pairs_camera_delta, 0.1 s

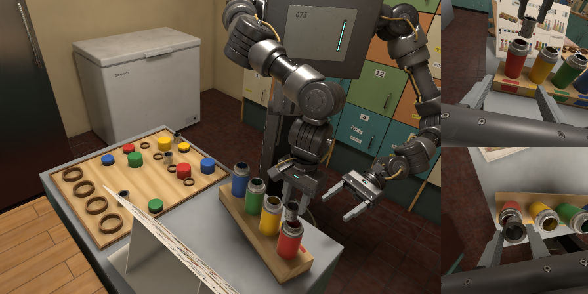R 187 144 760, -3 82 57, -68 -44 59, 40. L 332 172 857, -84 53 -15, -46 -52 72, 74. Base. Camera 1550, 3 -82 -57

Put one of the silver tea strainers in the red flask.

R: position x=+11 y=+8 z=+1 rotation rx=-0.3 ry=+0.0 rz=-0.1 grip=-10 | L: position x=-1 y=+0 z=+0 | base forward=+0 left=+0 turn_left=+0.0
